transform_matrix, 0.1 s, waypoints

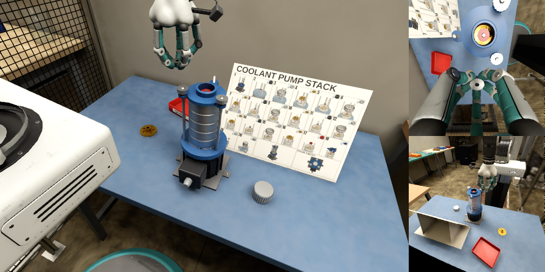R 467 0 349, 0 -1 -100, -65 76 -1, 21, tips 0 -19 146, 18 -6 146, 11 16 146, -11 14 146, -17 -6 146. Base. Camera 34 -304 584, 66 33 -68, 48 -88 3
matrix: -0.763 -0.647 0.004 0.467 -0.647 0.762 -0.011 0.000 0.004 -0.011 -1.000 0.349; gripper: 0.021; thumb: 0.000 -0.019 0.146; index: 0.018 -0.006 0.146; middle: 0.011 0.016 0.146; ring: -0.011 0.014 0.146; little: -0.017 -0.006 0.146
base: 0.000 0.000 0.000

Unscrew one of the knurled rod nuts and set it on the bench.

matrix: -0.841 -0.540 -0.001 0.452 -0.541 0.841 0.002 0.027 0.000 0.002 -1.000 0.345; gripper: 0.007; thumb: 0.000 -0.009 0.141; index: -0.001 0.000 0.135; middle: 0.001 0.002 0.137; ring: 0.000 0.001 0.136; little: -0.001 0.001 0.136
base: 0.000 0.001 0.000
